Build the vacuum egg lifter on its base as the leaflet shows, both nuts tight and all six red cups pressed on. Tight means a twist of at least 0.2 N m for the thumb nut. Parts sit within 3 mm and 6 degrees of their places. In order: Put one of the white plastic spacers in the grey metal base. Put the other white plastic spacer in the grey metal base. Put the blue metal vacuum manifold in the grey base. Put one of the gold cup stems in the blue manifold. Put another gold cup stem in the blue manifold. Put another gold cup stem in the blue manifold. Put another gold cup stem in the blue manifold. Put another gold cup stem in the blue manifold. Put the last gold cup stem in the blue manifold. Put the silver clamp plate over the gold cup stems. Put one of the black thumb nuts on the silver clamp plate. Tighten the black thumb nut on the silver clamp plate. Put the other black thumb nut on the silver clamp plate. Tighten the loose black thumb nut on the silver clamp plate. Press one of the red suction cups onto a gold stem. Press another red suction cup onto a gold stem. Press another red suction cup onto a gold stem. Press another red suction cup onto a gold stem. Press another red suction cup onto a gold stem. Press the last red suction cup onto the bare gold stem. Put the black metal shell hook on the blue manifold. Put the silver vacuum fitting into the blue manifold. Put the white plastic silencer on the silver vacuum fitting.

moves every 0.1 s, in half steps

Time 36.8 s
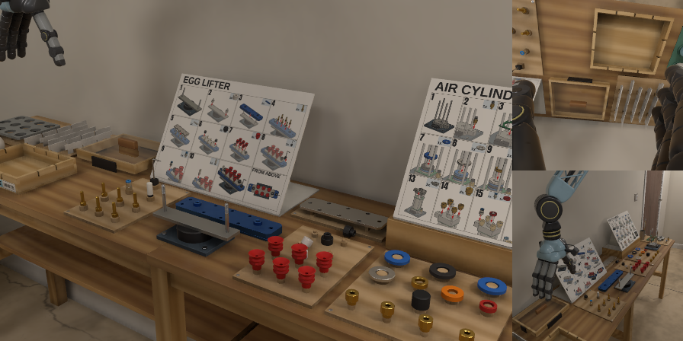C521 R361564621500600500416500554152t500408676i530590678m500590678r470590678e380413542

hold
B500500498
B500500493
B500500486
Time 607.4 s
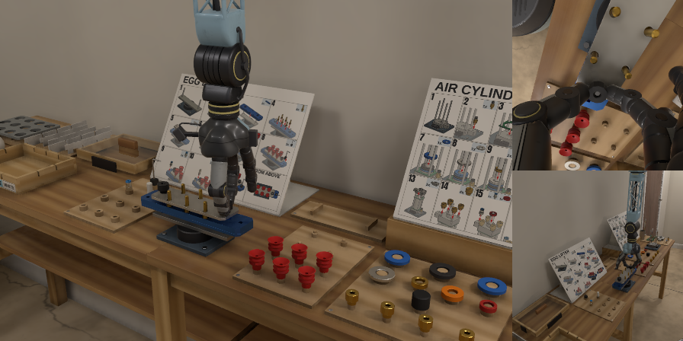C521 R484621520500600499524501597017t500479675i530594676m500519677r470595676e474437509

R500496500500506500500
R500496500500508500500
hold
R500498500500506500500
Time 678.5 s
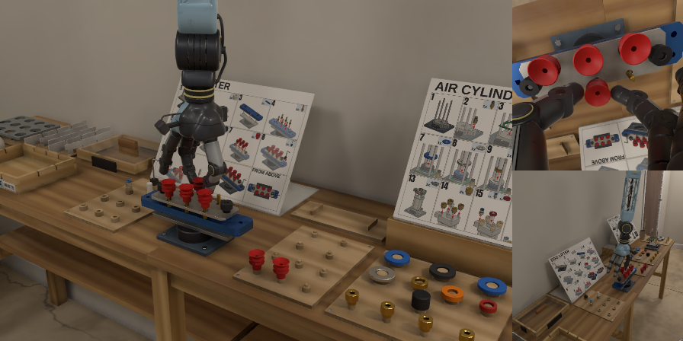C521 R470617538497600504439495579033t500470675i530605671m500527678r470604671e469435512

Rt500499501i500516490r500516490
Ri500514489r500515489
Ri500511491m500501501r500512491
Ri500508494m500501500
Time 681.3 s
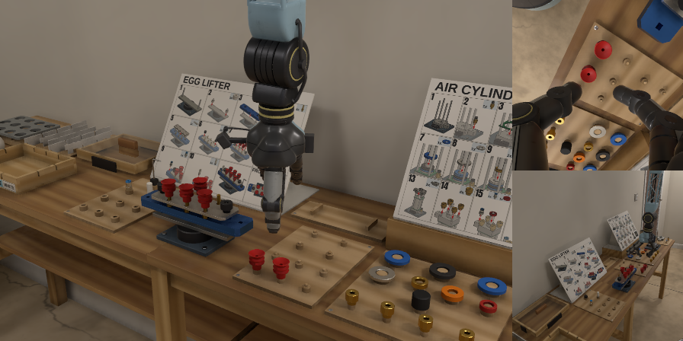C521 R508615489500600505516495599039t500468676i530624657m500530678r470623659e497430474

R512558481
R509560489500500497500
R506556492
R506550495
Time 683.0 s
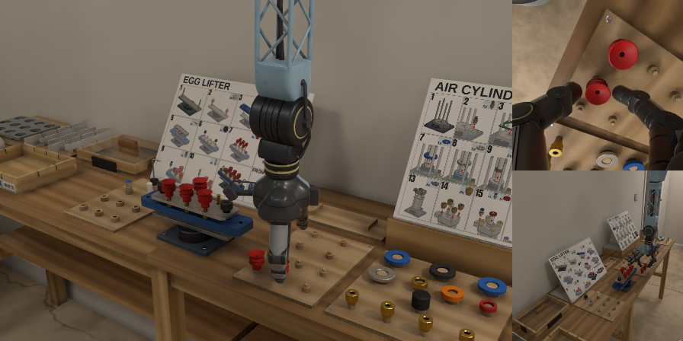C521 R510636486501600505516495599037t500468676i530624657m500528678r470622660e502452476

R499498501t500505500m500497500
Ri500501499m500497501
Rt500505500m500496500
Rt500505500m500496500
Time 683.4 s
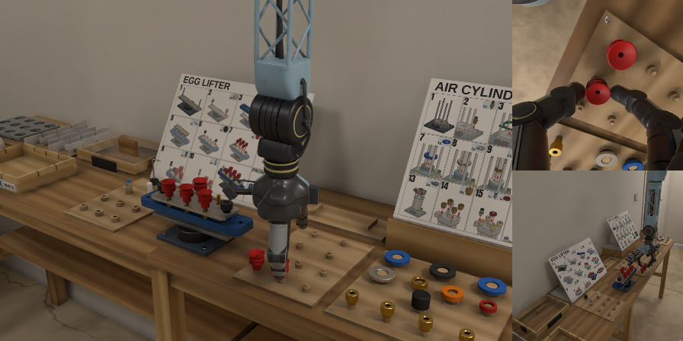C521 R510636486501600505516495599029t500473676i530625656m500525678r470622660e502452476

Rt500501500m500499500
Rt500503499i500498502m500493498r500502498
Rt500507497i500493506m500486495r500498501
Rt500511496i500493506m500482494r500494504
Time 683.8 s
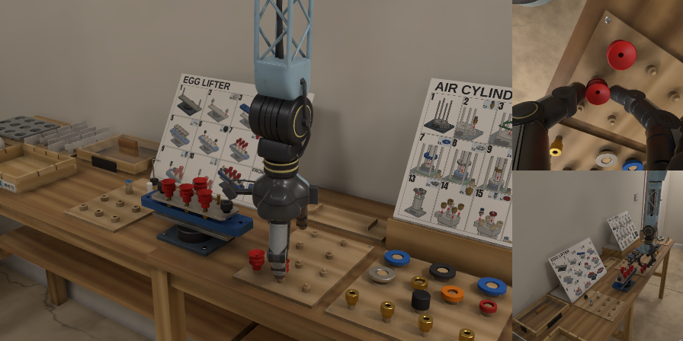C521 R510636486501600505516495599026t500474676i530622659m500523678r470619662e502452476

Ri500492506r500493505
Rt500511496i500492506r500495503
Ri500492506r500498501
Ri500492505r500501499
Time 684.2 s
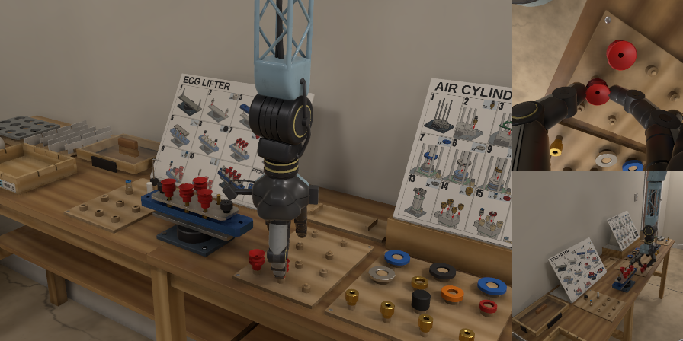C521 R510636486501600505516495599025t500475675i530612667m500523677r470605672e502452476

Ri500492505r500503498
Ri500492505
R500496500i500492505
R500490500i500493504
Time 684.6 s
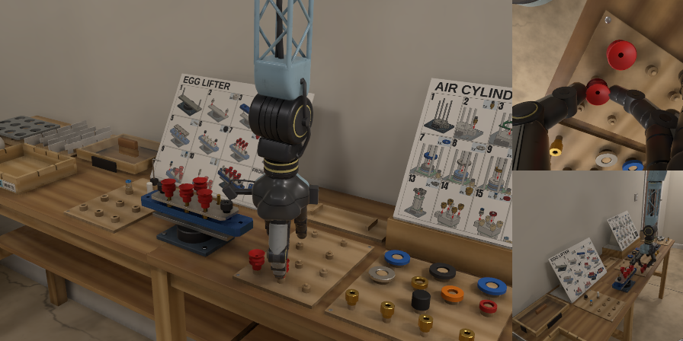C521 R510636486501600505516495599025t500475675i530603673m500523677r470604673e502451476

R500482500
R500476500
R499470501
R497464503
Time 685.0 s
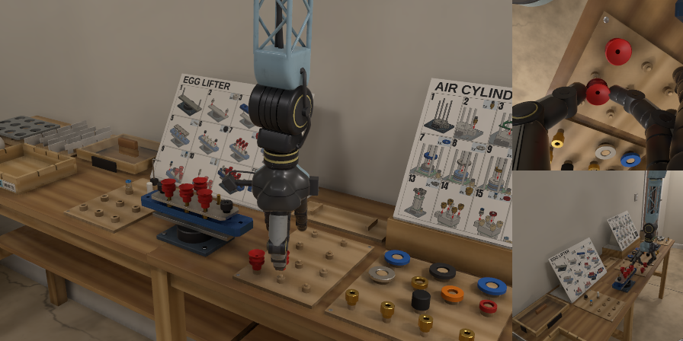C521 R510632486501600505516495599025t500475675i530599675m500523677r470605672e501447476

R494458505
R493454507
R491448511
R488440517
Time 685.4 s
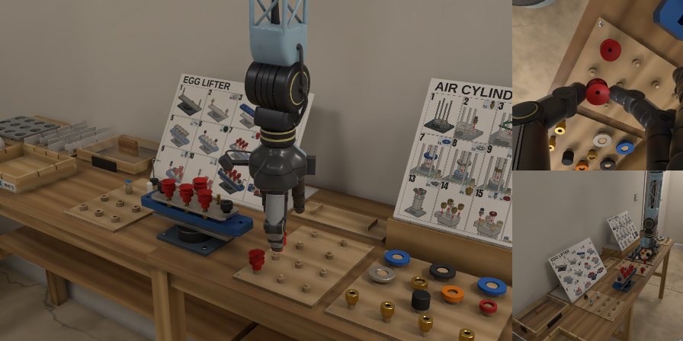C521 R509621488502600505516495599025t500475675i530598675m500523677r470605672e499437476

R484432518
R480430519
R474434527499498501500
R466444540499496501500
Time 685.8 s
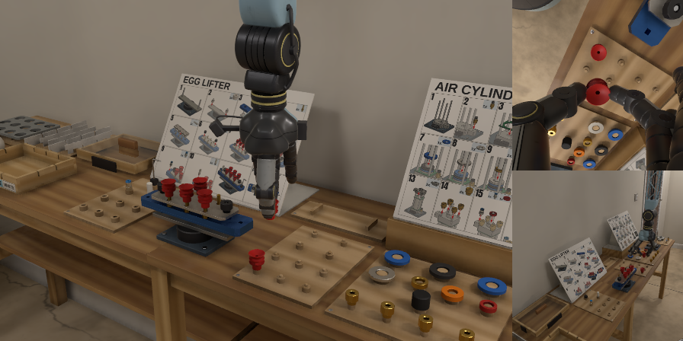C521 R504607492502600505515495599025t500475675i530598675m500523677r470605672e493423478

R456466555499492501500
R447488566499488501500
R442498570499484501500
R442502570500484500500
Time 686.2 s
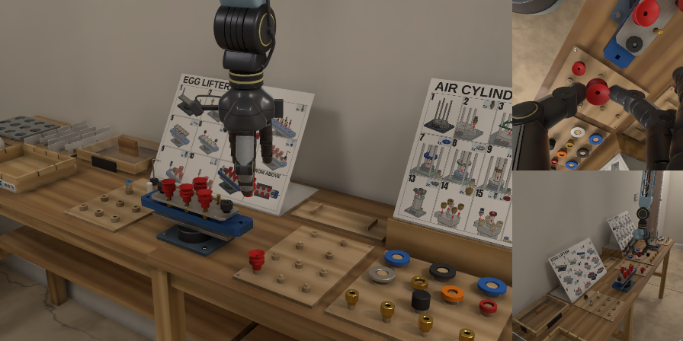C521 R494602505500600504507496600025t500475675i530598675m500523677r470605672e484418489

R439500570500486500500
R438500571500486500500
R438500571500484500500
R440502570500484500500
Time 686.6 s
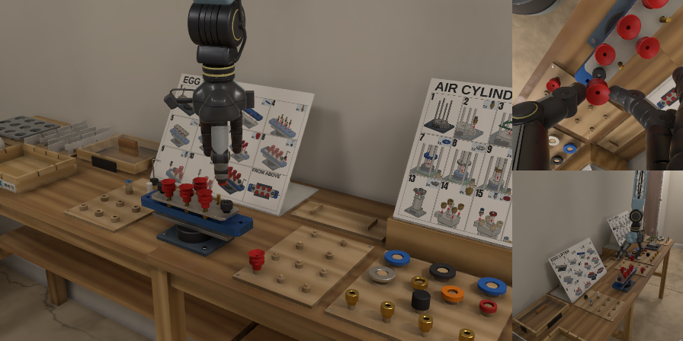C521 R481602520500600504496496600025t500475675i530598675m500523677r470605672e472419502

R441500566500486500500
R444498560500488500500
R450500555500488500500
R456502549500490500500
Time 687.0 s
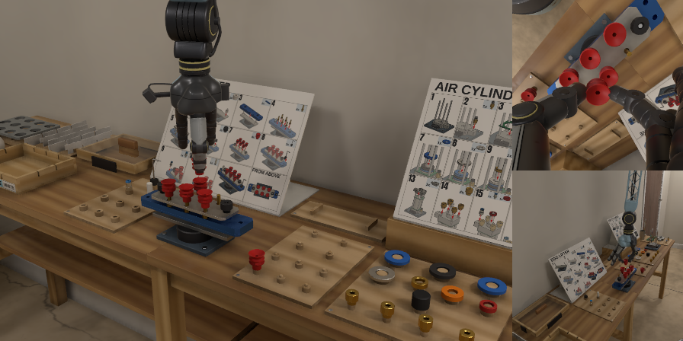C521 R470602532500600504487496599025t500475675i530598675m500523677r470605672e462419511

R462502544500490500500
R465502541500492500500
R472502537500492500500
R478504529500494500500
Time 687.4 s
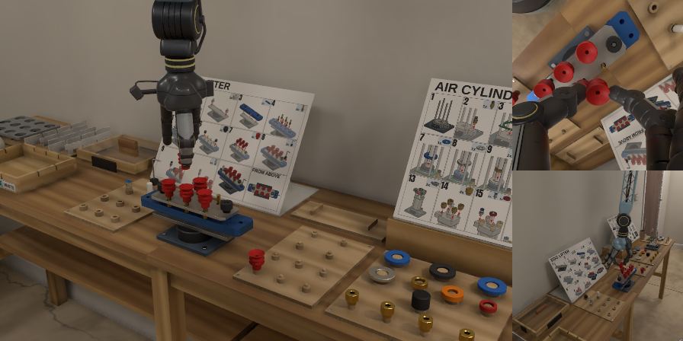C521 R462603542500600504481496598025t500475675i530598675m500523677r470605672e455421517

R485510516500496500500
R493514507
R499514501
R501510499
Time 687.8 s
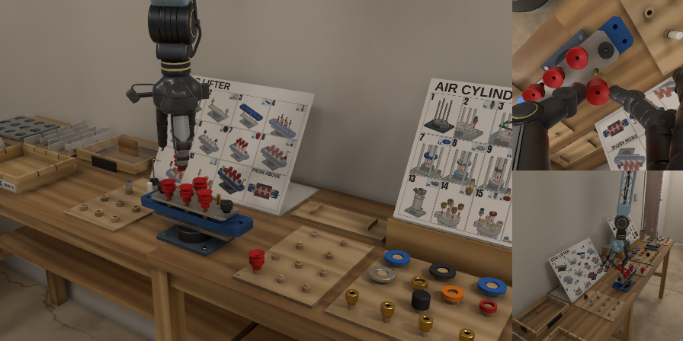C521 R459605545500600503478496598024t500475675i530598675m500523677r470605672e453423519

R501504499
hold
hold
R500502500t500517494m500474490r500504497
R500508500t500525490m500463483
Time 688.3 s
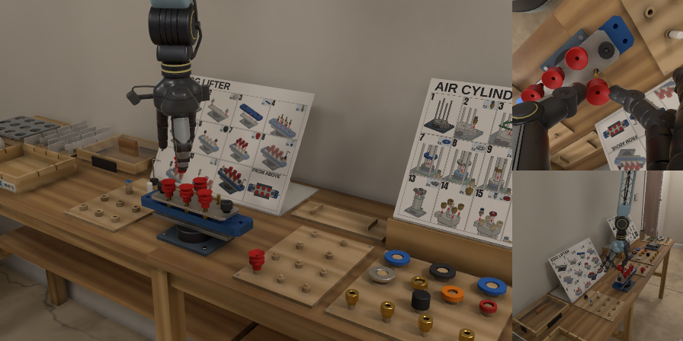C521 R459606545500600504478496598024t500475675i530598675m500523677r470605672e453424519

R499512499t500525489i500499500m500463482
R497512500t500525489m500463482r500504497
R499510501t500525489i500498500r500504497
R499510501i500497501
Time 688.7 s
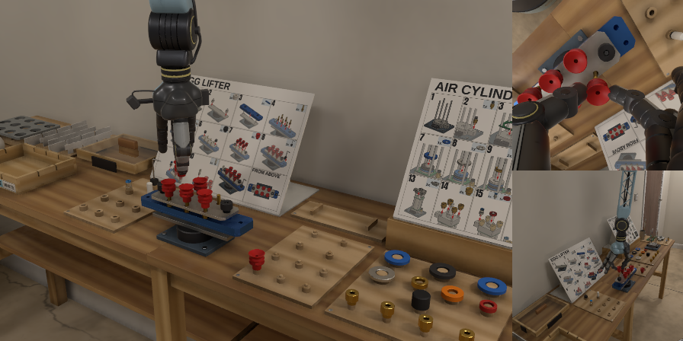C521 R459609545499600504478496598023t500476675i530597675m500522677r470603674e453426520

R500512500
R501512501
R501512501
R500512500
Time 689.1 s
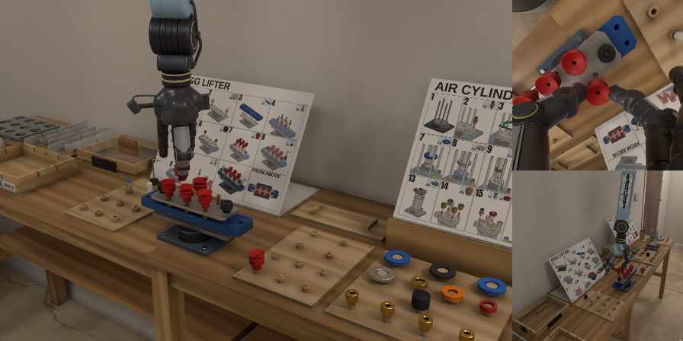C521 R459611545500600504478496598023t500476675i530595676m500522677r470602674e454429521

R499510499
R499508501
R499506501
R500504500
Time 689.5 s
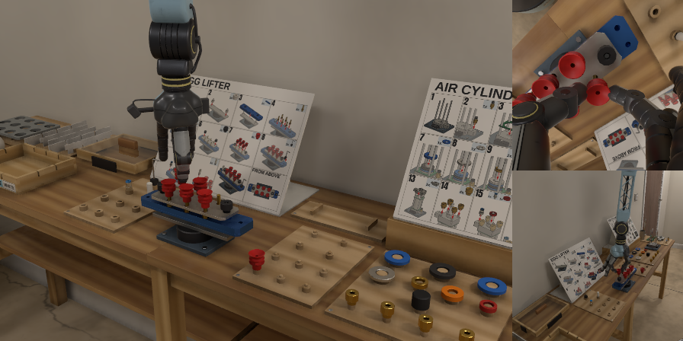C521 R459613545500600504478496598023t500476675i530595676m500522677r470602674e453431521

R500504500
R500506500
R500506500
R500506500
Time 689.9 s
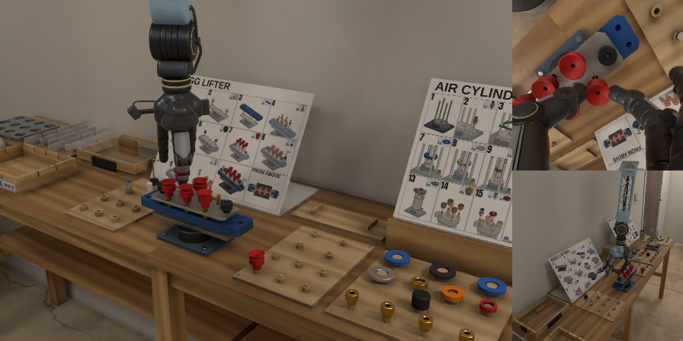C521 R459614545500600504478496598023t500476675i530595676m500523677r470602674e453431522

R500508500
hold
R499504501
R497504500
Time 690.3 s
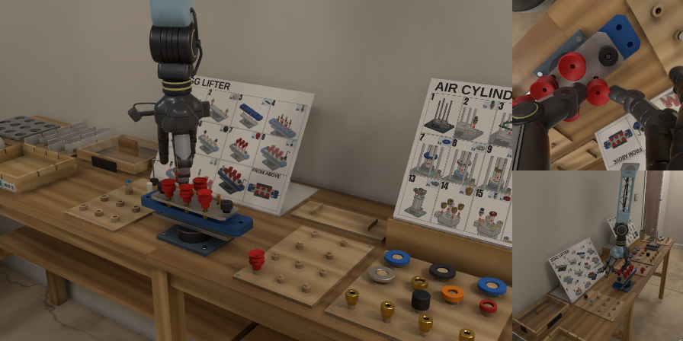C521 R459615545500600503478497598023t500476675i530595676m500522677r470602674e453432522

hold
R500506500
R500506500
hold
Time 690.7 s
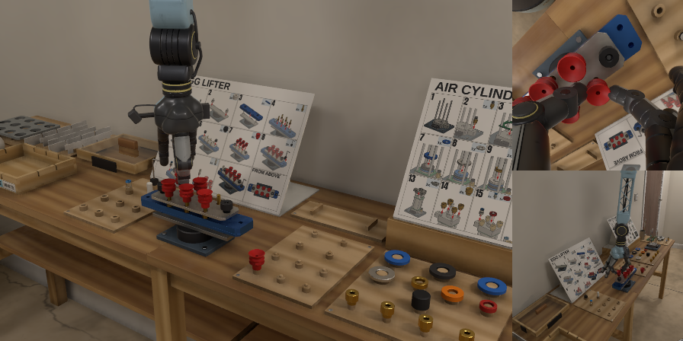C521 R459616545500600504478496598023t500476675i530595676m500523677r470602674e454433522

R497504500
R497504500
R497504500
R497506500
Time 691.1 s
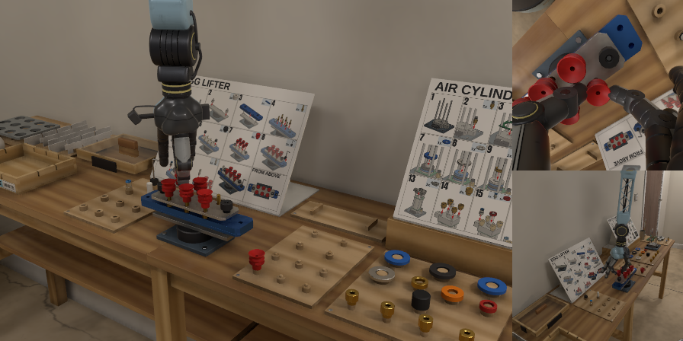C521 R459616545500600504478496598023t500476675i530595676m500522677r470602674e453433522

R499508501
R499510501
hold
R497512500
R497514500
R500500500
R499500501
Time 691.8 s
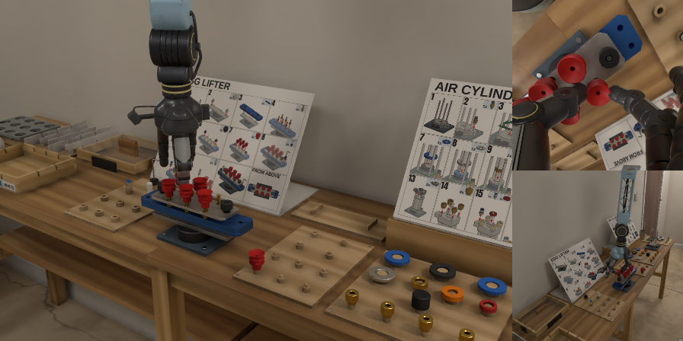C521 R459616545500600504478496598023t500476675i530595676m500523677r470602674e453433522

hold
hold
hold
hold
R500500500
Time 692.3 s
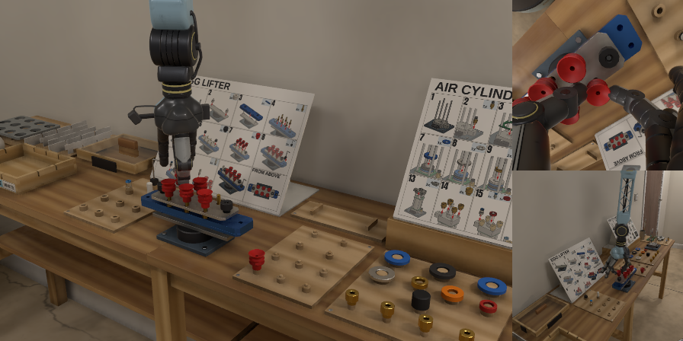C521 R459616545500600504478496598023t500476675i530595676m500523677r470602674e454433522

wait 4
Rt500513496m500480493r500503498
Rt500500501m500499500r500501500
Rt500499500m500501500
Rr500501499
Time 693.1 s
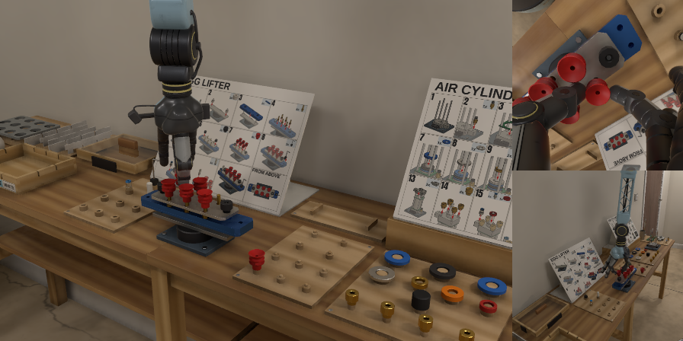C521 R459616545500600504478496598027t500474676i530595676m500524678r470602674e454433522

Rt500500499
Rt500500499i500502499m500501500
Rt500498499i500506497m500503500r500505497
hold
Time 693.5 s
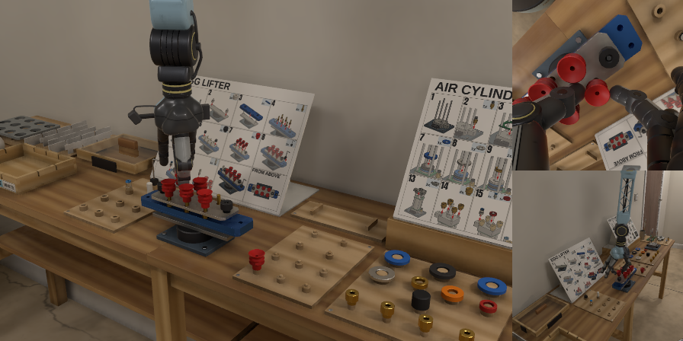C521 R459616545500600504478496598031t500472675i530598675m500526678r470604673e454433522

hold
Rt500499500
Rt500500501
hold
Rt500501500i500502499r500501499
R500498500t500499500i500512493r500510493
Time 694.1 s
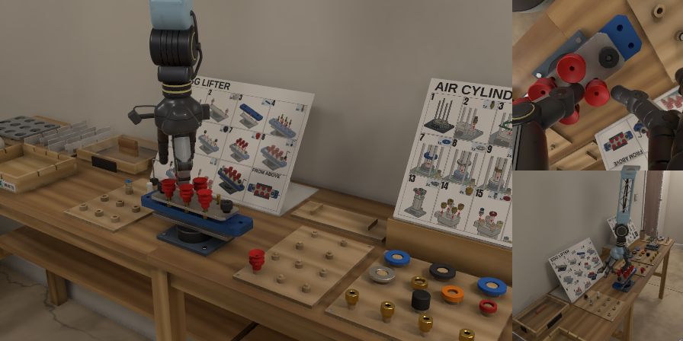C521 R459616545500600504478496598032t500471675i530601673m500527678r470607671e454433522

R499496501i500512493
R497490500i500510494
R499482499
R501474499
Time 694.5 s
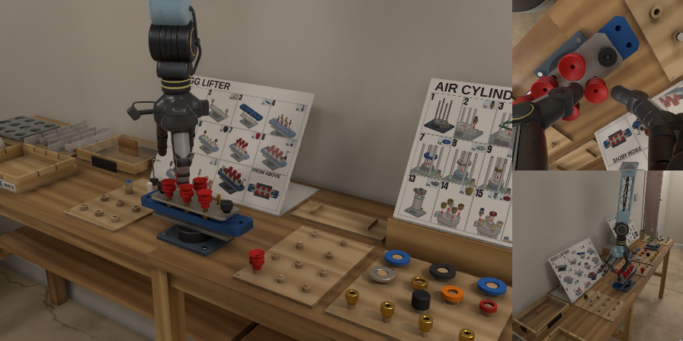C521 R459613545500600504478496598034t500470675i530613666m500527678r470616665e453431522

R501470499i500501499r500501499
R503468494i500506496r500505496
R506468492499504501500i500508494r500507494
R515476484499510501500i500507494r500506495
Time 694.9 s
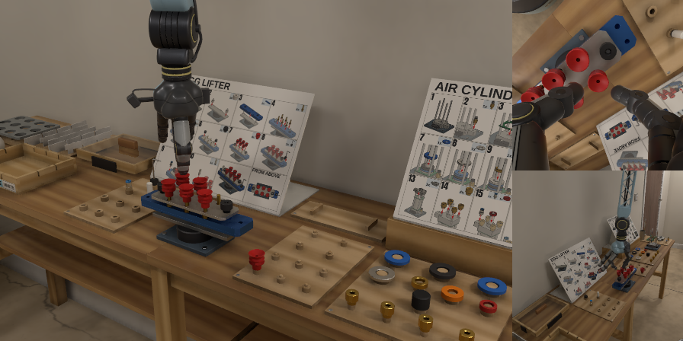C521 R460607544499600504480496598034t500470675i530620661m500527678r470621660e454425519

R524490473500518500500i500504496r500504496
R530500461500524500500t500499501i500505496m500501501r500503498
R536502456500528500500i500505496
R540504449500530500500i500505496m500501500
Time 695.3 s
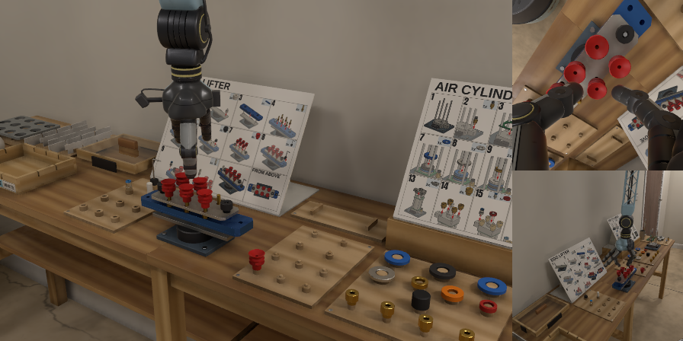C521 R467607535500600504498496600036t500469676i530622659m500528678r470624657e458423516

R544506448500532500500i500503497
R546506446500534500500t500499500i500502498m500501500
R545506442500534500500i500503497
R543506441501534499500
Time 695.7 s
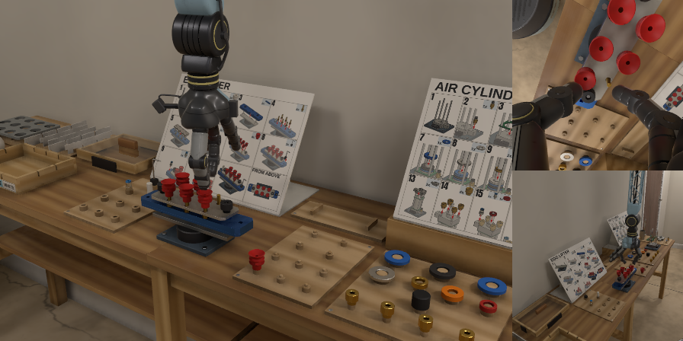C521 R476608524501600504523496597037t500469676i530622659m500529678r470624657e466424510

R545506442501534499500
R543506444500534500500m500501500
R542508442500534500500
R542508442500534500500
